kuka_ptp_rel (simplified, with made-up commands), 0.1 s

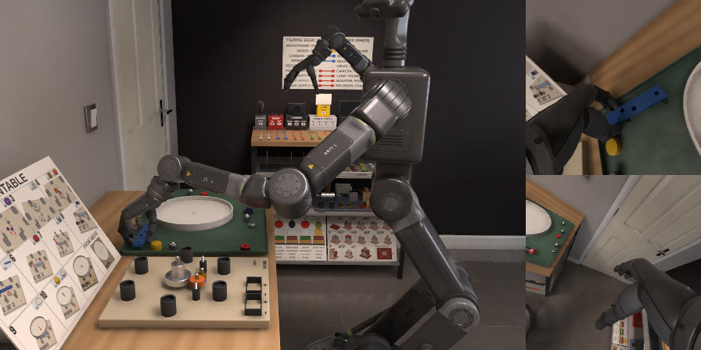R joints 80 87 -37 135 -88 95 -133, 306 -330 353, 0 0 -100, 100 0 0, 96, tips 15 -12 123, 21 106 124, 4 106 125, -13 107 122, -28 104 102. L joints 43 35 -29 69 27 -65 29, 615 381 23, 0 0 -100, -96 -29 0, 23, tips 15 -27 124, 24 -64 126, 7 -65 125, -10 -41 57, -22 -41 52. Torso joints 360. Base. Camera 40 1368 524, 23 -93 -28, -97 -24 1

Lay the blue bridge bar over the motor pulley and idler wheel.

L: PTP_REL {A1 0.17, A2 0.14, A3 0.08, A4 0.39, A5 0.11, A6 -0.50, A7 0.00}
L: GRIP(7.6)
L: SET_ring({ring_x -0.4, ring_y -1.1, ring_z -0.7})
